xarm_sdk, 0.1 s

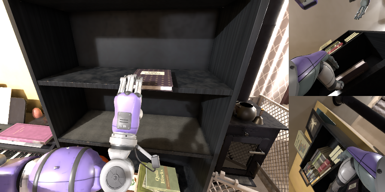R 395 -207 1508, 14 99 0, 92 -13 37, 96, tips 15 -12 123, 21 106 124, 4 106 125, -13 107 122. L 519 81 1245, 98 -1 17, 17 0 -98, 44, tips 15 -18 124, 21 -76 125, 4 -76 125, -12 -77 122. Camera 160 13 1390, 90 13 -42, 14 -99 0
right.set_servo_cartesian([395.0, -206.9, 1508.4, 90.0, -68.5, 172.0])
right.set_gripper_position(850)
right.move_thumb(14.9, -12.0, 123.1)
right.move_index(21.1, 105.6, 124.2)
right.move_middle(3.9, 106.3, 125.3)
right.move_ring(-12.6, 106.7, 121.6)
left.set_servo_cartesian([518.9, 81.1, 1245.3, -79.9, 0.3, -90.3])
left.set_gripper_position(385)
left.move_thumb(15.2, -17.7, 124.4)
left.move_index(20.9, -76.4, 125.5)
left.move_middle(4.1, -76.1, 125.1)
left.move_ring(-12.4, -77.1, 121.7)

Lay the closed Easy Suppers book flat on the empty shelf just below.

right.set_servo_cartesian([395.1, -206.8, 1508.4, 90.0, -68.5, 172.0])
left.set_servo_cartesian([540.8, 81.1, 1245.2, -79.9, -0.1, -89.9])
left.set_gripper_position(313)
left.move_thumb(15.2, -21.7, 124.4)
left.move_index(20.9, -71.3, 125.5)
left.move_middle(4.1, -71.0, 125.1)
left.move_ring(-12.4, -72.1, 121.7)
